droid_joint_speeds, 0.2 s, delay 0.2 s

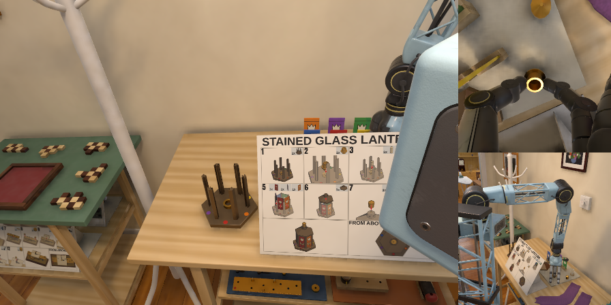R joints 59 81 16 95 100 -15 14, 482 -427 54, 1 0 -100, -99 -15 -1, 23, tips 0 -24 176, 30 120 161, 0 22 177, -30 121 160. Torso joints 884. Camera 143 308 680, 69 -42 -60, -59 -79 -13

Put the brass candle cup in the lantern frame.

[-0.15, -0.21, 0.09, 0.22, -0.05, -0.08, -0.02, 0.95, 0.000, -0.002, 0.005, 0.000, 0.000, 0.000, 0.000, 0.006, 0.001, 0.000, -0.023, 0.016, -0.001]
